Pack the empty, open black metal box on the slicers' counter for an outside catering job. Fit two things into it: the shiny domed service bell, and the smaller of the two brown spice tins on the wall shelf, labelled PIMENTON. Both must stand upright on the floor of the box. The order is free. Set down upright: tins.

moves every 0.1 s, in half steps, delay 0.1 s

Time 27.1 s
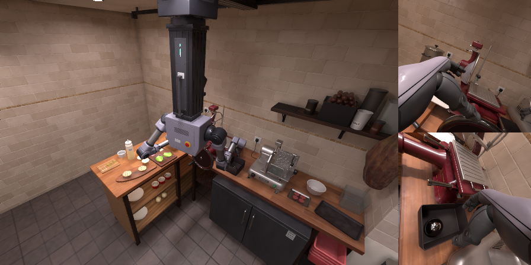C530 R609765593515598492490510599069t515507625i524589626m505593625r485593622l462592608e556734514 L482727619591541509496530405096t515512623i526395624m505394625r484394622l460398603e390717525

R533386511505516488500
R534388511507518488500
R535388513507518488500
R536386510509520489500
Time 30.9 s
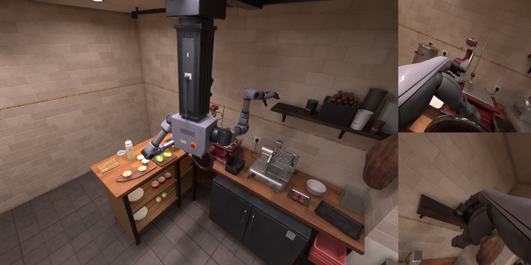C530 R655614571559577525570436531076t515501625i525592625m505593625r485592622l462592608e601670557 L499727616591541507494530405096t515512623i526395624m505394625r484394622l460398603e405717524

B518446489
B519440488
B520436487
B521432487
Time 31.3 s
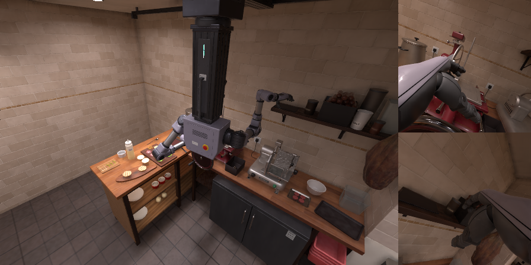C530 R681614560560577523571436528076t515501625i525592625m505593625r485592622l462592608e627670548 L527727609591541504491530405096t515512623i526395624m505394625r484394622l460398603e430717521

B522430486
B522429486
B522427485
R500498500 B522428486
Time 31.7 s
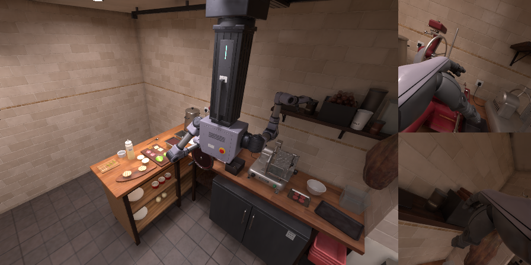C530 R712614544561577520572436525076t515501625i525592625m505593625r485592622l462592608e658670534 L561727600591541500487530406096t515512623i526395624m505394625r484394622l460398603e460717515

B522430486
B521433487
B520436487
B519439488
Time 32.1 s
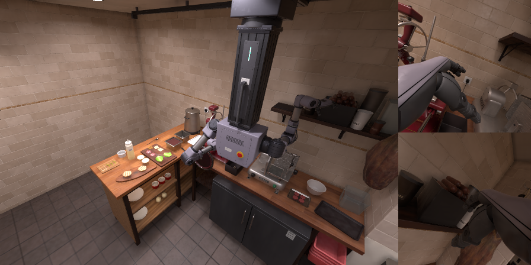C530 R742614528561577518573436523076t515501625i525592625m505593625r485592622l462592608e687670521 L592727590591541497483530406096t515512623i526395624m505394625r484394622l460398603e489717509

B518443488
B517448489
B514456491
B512462493
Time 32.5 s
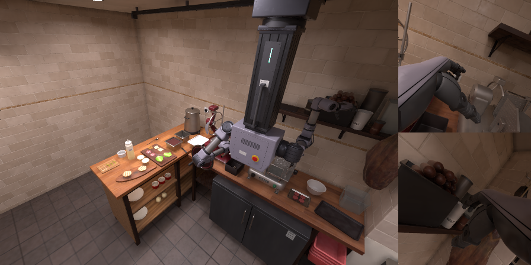C530 R764614515562577516574436520076t515501625i525592625m505593625r485592622l462592608e709670509 L617727582591541494480530407096t515512623i526395624m505394625r484394622l460398603e511717504

B510469494
B507477495
B504486497
B502494499
